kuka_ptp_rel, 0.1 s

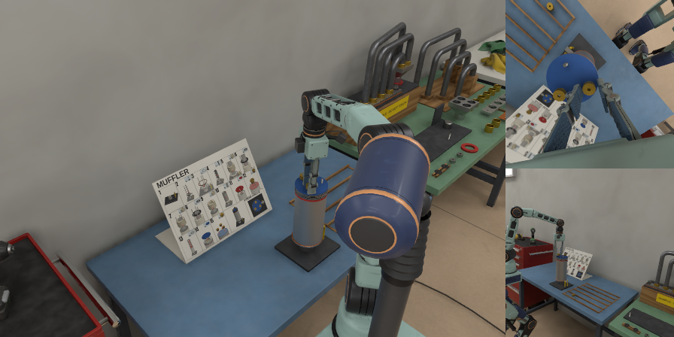R joints 54 8 27 99 -4 74 -86, 401 -212 313, 0 -1 -100, -87 50 -1, 33. Torso joints 278. Base. Camera -304 685 1144, 60 -56 -57, -68 -73 0

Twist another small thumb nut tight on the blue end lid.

PTP_REL {A1 0.57, A2 -0.14, A3 0.59, A4 0.17, A5 0.07, A6 -0.10, A7 -10.88}
